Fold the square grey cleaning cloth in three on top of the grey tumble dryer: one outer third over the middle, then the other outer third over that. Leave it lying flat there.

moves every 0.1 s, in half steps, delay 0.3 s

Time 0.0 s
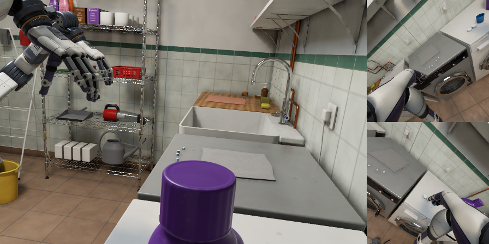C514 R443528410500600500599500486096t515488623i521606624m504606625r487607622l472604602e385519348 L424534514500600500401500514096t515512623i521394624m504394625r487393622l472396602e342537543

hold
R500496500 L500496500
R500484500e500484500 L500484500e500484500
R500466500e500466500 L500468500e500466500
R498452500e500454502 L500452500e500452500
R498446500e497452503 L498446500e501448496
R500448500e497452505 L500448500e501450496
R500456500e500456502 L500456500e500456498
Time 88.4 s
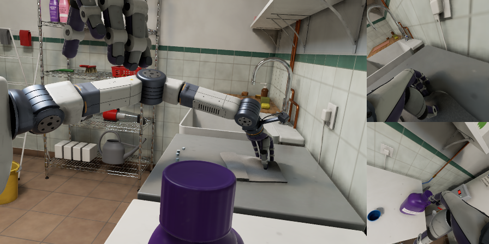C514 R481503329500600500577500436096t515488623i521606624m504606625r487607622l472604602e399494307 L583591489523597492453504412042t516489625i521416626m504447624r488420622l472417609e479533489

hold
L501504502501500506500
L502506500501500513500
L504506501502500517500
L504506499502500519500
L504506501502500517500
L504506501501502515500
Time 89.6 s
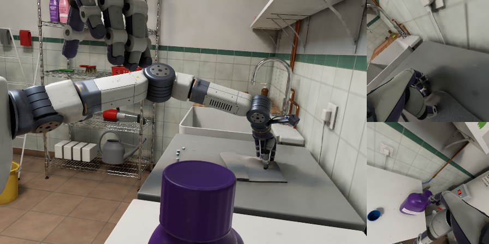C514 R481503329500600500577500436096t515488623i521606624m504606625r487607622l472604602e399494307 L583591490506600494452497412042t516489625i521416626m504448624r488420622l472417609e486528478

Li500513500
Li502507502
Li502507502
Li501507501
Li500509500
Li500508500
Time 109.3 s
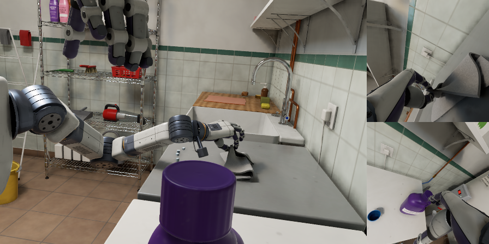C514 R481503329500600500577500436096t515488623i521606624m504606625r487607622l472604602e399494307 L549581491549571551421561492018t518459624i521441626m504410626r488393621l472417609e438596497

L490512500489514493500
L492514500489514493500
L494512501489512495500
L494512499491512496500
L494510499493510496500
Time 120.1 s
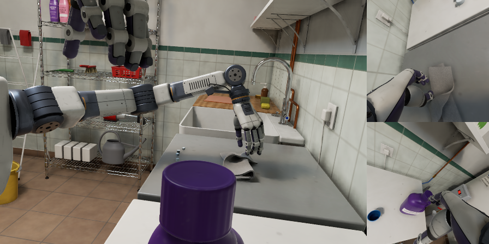C514 R481503329500600500577500436096t515488623i521606624m504606625r487607622l472604602e399494307 L557574482506595530463474589029t519453622i521409625m504409626r488393621l472417609e472545498

hold
hold
hold
Lt499514503i500514500m500513500r500510501l500513501
Lt499518502i502512501m499510502r499517503l499515501
Lt497526503i502512501m499516497r497517502l499515500
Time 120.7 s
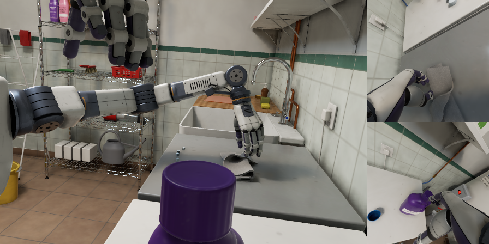C514 R481503329500600500577500436096t515488623i521606624m504606625r487607622l472604602e399494307 L557575481507595531468472590029t519453622i521409625m504409626r488393621l472417609e472545497

Lt494539501i501511500m500516496r497517501l502514498
Lt495534499i500512499m501515495r499517499l503513497
Lt497522498i499512499m501514494r501516498l504512496
Li499511498m501514493r502516497l505512495
Li499511498m500513492r502515496l505511494
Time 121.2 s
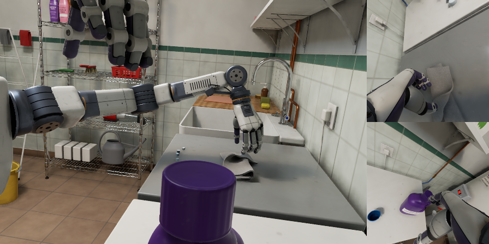C514 R481503329500600500577500436096t515488623i521606624m504606625r487607622l472604602e399494307 L557575481507595531467472590051t513497626i522430626m504433622r485420624l473442608e472545498

Li499511498m500512492r502515495l504511494
Li499510498m500511491r502514494l504510493
Li500508497m501511490r502513493l504510492
Li500505498m500510490r501513492l504509491
Li500502499m500509489r501512491l503508491
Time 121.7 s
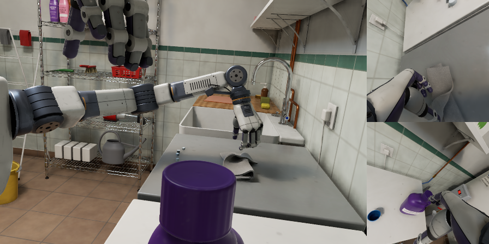C514 R481503329500600500577500436096t515488623i521606624m504606625r487607622l472604602e399494307 L557575481507595531467473590040t512506625i521448623m505454609r488446617l480460599e472545498

L500502500m500508489r502511491l502505493
L498506500m500507488r502510490l501503494
L498510500m500506488r501509489l500502495
L500514500502502500500m500503491r501509489l500501496
L500516500m500500493r501507488l500500496
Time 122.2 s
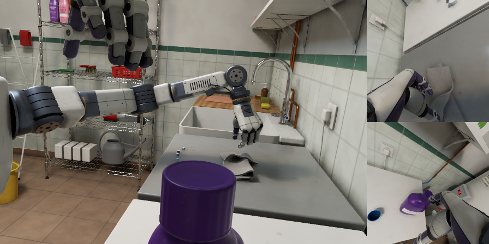C514 R481503329500600500577500436096t515488623i521606624m504606625r487607622l472604602e399494307 L556575481507595531467473590030t512506625i521453621m505469591r490465602l485472586e472545498

L498518500502502500500m500499495r501506489l500500496
L498520501502502500500m500498495r501504491l500500496
L500520502502504500500m500498496r500502492l500500496
L500520500m500498496l500499496
L500520500502502500500m500498496r500500495l500499497
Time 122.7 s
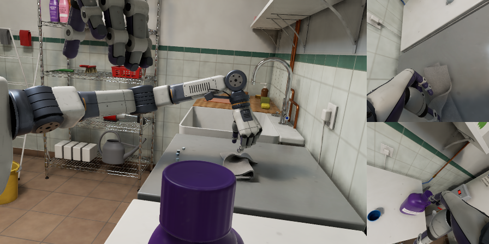C514 R481503329500600500577500436096t515488623i521606624m504606625r487607622l472604602e399494307 L556579481507594533469471590029t512506625i521453621m505471578r492476586l484473577e471546498

L498518501502502500500m500498496r500499495l500499497
L500516502m500497496r500499495l500499496
L500514502500502500500m500497496r500499495l500499496
L500514500m500497496r500499495l500499496
L498510500502502500500m500497497r499498496l500499496
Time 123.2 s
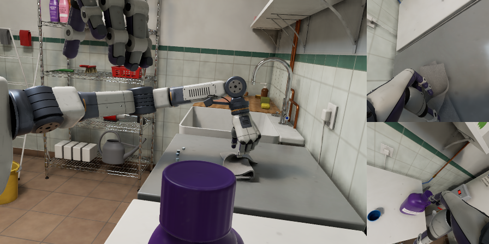C514 R481503329500600500577500436096t515488623i521606624m504606625r487607622l472604602e399494307 L556584481508594534471470591031t512506625i521453621m505467571r492476578l484472570e470547499

Lm500497497r499498496l500498497
Lm500497497r499498496l499498497
Lm500497497r500498496l499498497
Lr500498496l500498497
Lr500497496l500498497
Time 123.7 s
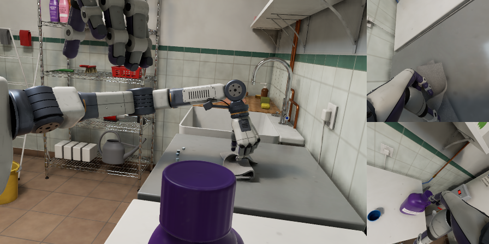C514 R481503329500600500577500436096t515488623i521606624m504606625r487607622l472604602e399494307 L556586481508593535472469591034t512506625i521453621m505462566r492473571l482469564e470547499

L500502502r499497497l500498497
L500504502r499497497l499498497
L499504504r499497497l499498497
L499504504r500497497l499498497
L499504506r500497497l499497497
L498504508r499497497
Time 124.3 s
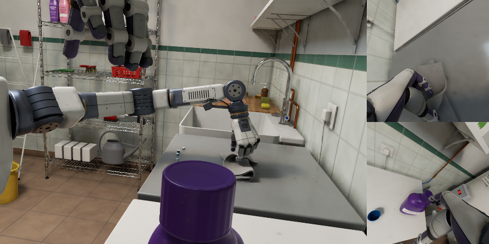C514 R481503329500600500577500436096t515488623i521606624m504606625r487607622l472604602e399494307 L556586482508593535472469591035t512506625i521453621m505460564r491468564l480465557e470548499

L498502510r499497497
L497502512r499497497
L496500516
L498500518r500499499
L500500518
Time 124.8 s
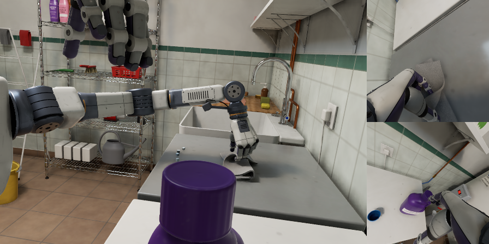C514 R481503329500600500577500436096t515488623i521606624m504606625r487607622l472604602e399494307 L555587484508593535472469591035t512506625i521453621m505460564r490463559l479462554e469548500

L500500516
hold
hold
hold
L502498500
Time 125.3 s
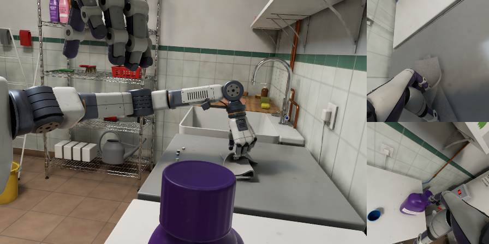C514 R481503329500600500577500436096t515488623i521606624m504606625r487607622l472604602e399494307 L555587488508594535472469591035t512506625i521453621m505460564r490463559l479462554e469549500

L503496503
L505496503500498500500
L505496503
L507496506500496500500
L509496506
L511496507500496500500
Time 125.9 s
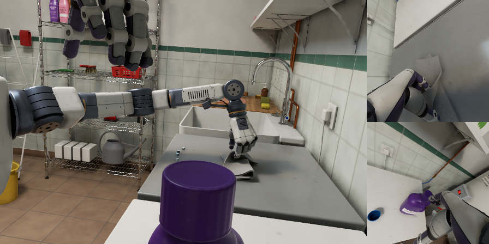C514 R481503329500600500577500436096t515488623i521606624m504606625r487607622l472604602e399494307 L556586489508593535471469591035t512506625i521453621m505460564r490463559l479462554e470548499

L513496505500494500500
L513496507500492500500
L513496507500492500500
L513496507500494500500
L513496507500494500500
